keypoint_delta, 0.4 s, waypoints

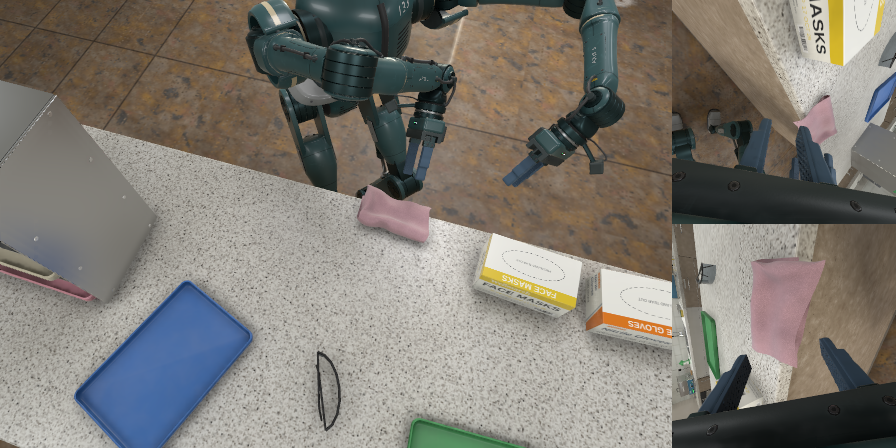R 168 833 551, -21 63 -75, -15 74 66, 78. L 371 795 503, -59 75 -30, -67 -66 -34, 29. Camera 891, -1 89 45, 100 1 0

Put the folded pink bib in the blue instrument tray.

R513571501462451499516478461 L500501500
